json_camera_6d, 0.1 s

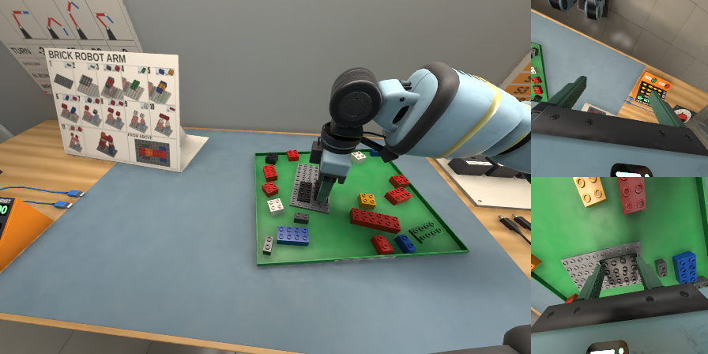R 137 23 422, 0 70 71, -27 69 -67, 57. L -364 -10 72, 0 70 71, -100 7 -6, 110. Base. Head -5 45. Camera 363, 0 -70 -71
{"right": {"position": [0.137, 0.023, 0.422], "rotation": [0.964, 0.188, -0.189, -0.266, 0.688, -0.675], "gripper": 0.057}, "left": {"position": [-0.364, -0.010, 0.072], "rotation": [0.092, 0.707, -0.701, -0.996, 0.065, -0.065], "gripper": 0.110}, "base": [0.000, 0.000, 0.000], "head": [-0.091, 0.790]}

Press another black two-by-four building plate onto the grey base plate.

{"right": {"position": [0.137, 0.025, 0.426], "rotation": [0.964, 0.189, -0.186, -0.265, 0.689, -0.674], "gripper": 0.047}, "left": {"position": [-0.364, -0.010, 0.072], "rotation": [0.092, 0.707, -0.701, -0.996, 0.066, -0.065], "gripper": 0.110}, "base": [0.000, 0.000, 0.000], "head": [-0.091, 0.789]}
